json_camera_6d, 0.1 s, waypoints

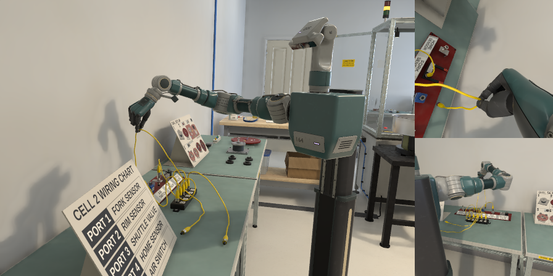R -295 -36 1419, -28 87 41, -54 21 -82, 0, tips 16 41 124, 17 51 126, 7 45 63, -10 43 56, -22 42 51. Base. Camera 535, 3 -98 -18
{"arm": {"position": [-0.295, -0.036, 1.419], "rotation": [0.797, 0.446, -0.407, -0.535, 0.209, -0.818], "gripper": 0.000, "thumb": [0.016, 0.041, 0.124], "index": [0.017, 0.051, 0.126], "middle": [0.007, 0.045, 0.063], "ring": [-0.010, 0.043, 0.056], "little": [-0.022, 0.042, 0.051]}, "base": [0.000, 0.000, 0.000]}

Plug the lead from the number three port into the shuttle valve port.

{"arm": {"position": [-0.295, -0.036, 1.419], "rotation": [0.800, 0.447, -0.400, -0.531, 0.215, -0.820], "gripper": 0.000, "thumb": [0.021, 0.079, 0.102], "index": [0.025, 0.012, 0.101], "middle": [0.007, 0.045, 0.063], "ring": [-0.010, 0.044, 0.056], "little": [-0.021, 0.041, 0.052]}, "base": [0.000, 0.000, 0.001]}
